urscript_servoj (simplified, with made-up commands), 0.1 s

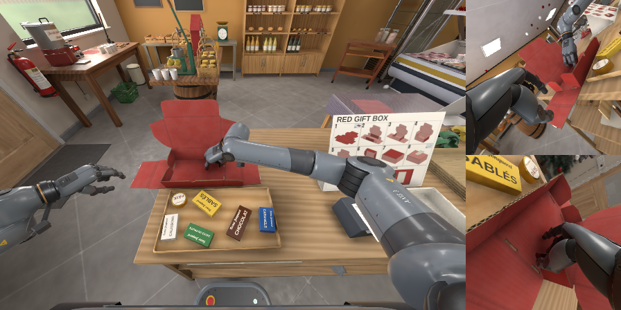R joints 63 34 -71 94 65 -52 -29, 588 62 849, 35 -11 -93, -6 99 -14, 24, tips 17 36 124, 29 105 124, 6 49 114, -15 79 121. L joints -48 78 15 105 -9 37 63, 443 414 925, 47 -28 -84, -61 58 -54, 24, tips 17 -19 124, 26 -74 125, 6 -43 75, -13 -40 66. Torso joints 625. Base. Head 0 46. Camera 128 -1 1381, 70 0 -72, 0 -100 0
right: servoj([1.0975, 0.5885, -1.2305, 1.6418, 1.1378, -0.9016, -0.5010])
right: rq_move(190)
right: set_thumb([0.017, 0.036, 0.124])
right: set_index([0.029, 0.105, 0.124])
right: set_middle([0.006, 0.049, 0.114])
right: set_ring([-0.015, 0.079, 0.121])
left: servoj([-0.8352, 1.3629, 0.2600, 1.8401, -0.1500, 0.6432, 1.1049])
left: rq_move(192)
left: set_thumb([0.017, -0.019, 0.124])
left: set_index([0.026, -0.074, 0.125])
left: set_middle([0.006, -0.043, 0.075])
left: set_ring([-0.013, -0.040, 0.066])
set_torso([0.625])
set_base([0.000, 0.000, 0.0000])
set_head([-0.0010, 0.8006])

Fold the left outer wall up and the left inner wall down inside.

right: servoj([1.1008, 0.5712, -1.2494, 1.6221, 1.1192, -0.9105, -0.4908])
right: rq_move(229)
right: set_thumb([0.016, 0.048, 0.120])
right: set_index([0.028, 0.106, 0.124])
right: set_middle([0.006, 0.040, 0.106])
left: servoj([-0.8555, 1.3121, 0.2560, 1.8202, -0.1191, 0.6762, 1.1164])
left: rq_move(193)
left: set_middle([0.006, -0.044, 0.074])
